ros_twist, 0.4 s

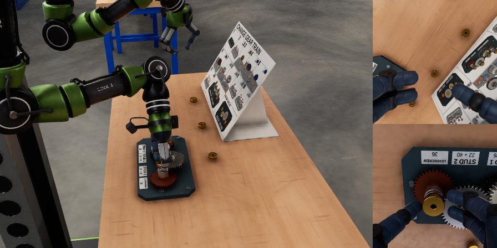R 332 -159 85, -1 0 -100, -13 99 0, 31, tips 0 -25 145, 12 23 146, -12 23 146. L 419 203 251, 0 0 -100, 85 52 0, 38, tips 0 28 130, 12 -27 130, -12 -27 131. Base. Camera 328 -951 698, 8 84 -53, 99 -10 -2

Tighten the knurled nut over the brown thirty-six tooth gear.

right_twist: {linear: {x: -0.001, y: 0.000, z: 0.000}, angular: {x: 0.01, y: -0.01, z: 1.70}}
right_gripper: {position: 0.032}
right_thumb: {thumb_x: 0.000, thumb_y: -0.002, thumb_z: 0.000}
right_index: {index_x: 0.000, index_y: 0.002, index_z: 0.003}
right_middle: {middle_x: 0.000, middle_y: 0.002, middle_z: 0.003}
left_twist: {linear: {x: -0.001, y: 0.000, z: 0.000}, angular: {x: 0.00, y: 0.00, z: 0.00}}
left_gripper: {position: 0.037}
left_thumb: {thumb_x: 0.000, thumb_y: 0.000, thumb_z: 0.000}
left_index: {index_x: 0.000, index_y: 0.000, index_z: 0.000}
left_middle: {middle_x: 0.000, middle_y: 0.000, middle_z: 0.000}
cmd_vel: {linear: {x: 0.000, y: 0.000}, angular: {z: 0.000}}
